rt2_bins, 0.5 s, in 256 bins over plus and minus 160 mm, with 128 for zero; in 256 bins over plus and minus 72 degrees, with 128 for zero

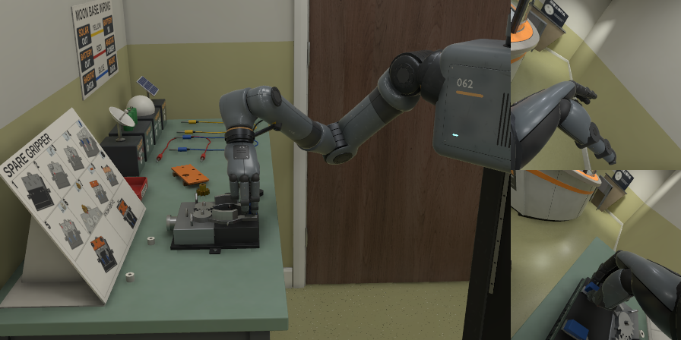R 476 -345 898, -1 0 -100, 62 78 -1, 6, tips 17 35 123, 24 58 125, 6 57 124, -13 42 57. L 446 285 1121, 71 -68 -21, -69 -73 3, 96, tips 17 13 122, 29 -106 123, 6 -107 125, -18 -107 121. Camera 1203 530 1396, -61 -72 -34, -76 65 -2

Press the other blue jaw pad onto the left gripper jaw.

0 128 128 115 128 128 128 255 128 128 128 128 127 128 128 127 127 128 129 127 128 128 128 128 128 128 0 128 128 128 128 128 128 128 128 128 128 128 128
